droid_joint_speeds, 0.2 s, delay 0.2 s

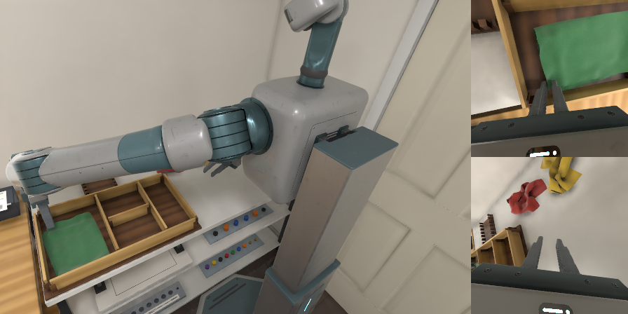R joints 2 9 -30 123 10 -85 -110, 494 -28 79, 47 33 -82, -43 -72 -54, 34. L joints 59 55 -83 52 -93 73 -94, 567 627 30, -16 0 -99, -99 1 16, 14. Torso joints 870. Base. Camera -319 550 855, 62 -56 -56, -60 -79 12

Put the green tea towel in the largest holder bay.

[0.00, 0.00, 0.00, -0.01, 0.00, 0.01, 0.00, 0.73, 0.04, 0.25, -0.13, 0.49, 0.02, -0.22, 0.24, 0.85, 0.003, 0.000, 0.000, 0.00]
